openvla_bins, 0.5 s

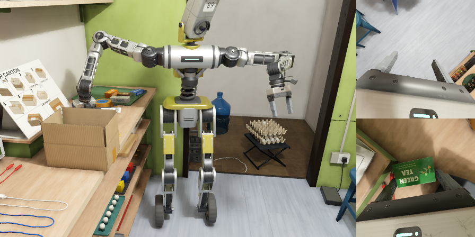R -537 -6 1680, -23 79 56, 70 -26 66, 101. L 489 -27 1384, 18 98 0, -88 17 -45, 90. Base. Camera 675, 1 -92 -38

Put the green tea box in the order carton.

128 128 128 128 128 128 197 128 128 128 128 128 128 209 128 128 128
